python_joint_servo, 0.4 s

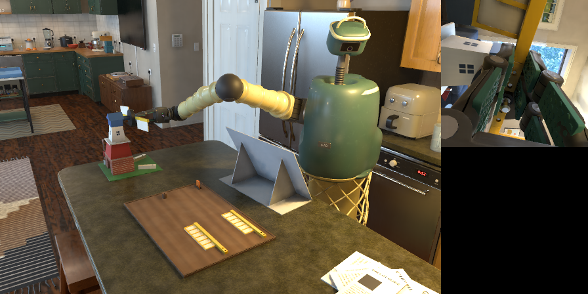R joints 113 8 -74 117 -11 91 -17, 562 -840 275, 87 -49 3, -11 -14 98, 13. Torso joints 653. Base. Camera 1878 415 797, -80 -48 -36, -51 86 0
arm.servo_j([1.967, 0.147, -1.292, 2.051, -0.194, 1.584, -0.291])
arm.gripper.move(0.013)
torso.move(0.653)
base.move(0.000, 0.000, 0.000)

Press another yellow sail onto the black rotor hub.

arm.servo_j([1.970, 0.148, -1.287, 2.051, -0.188, 1.587, -0.289])
arm.gripper.move(0.028)
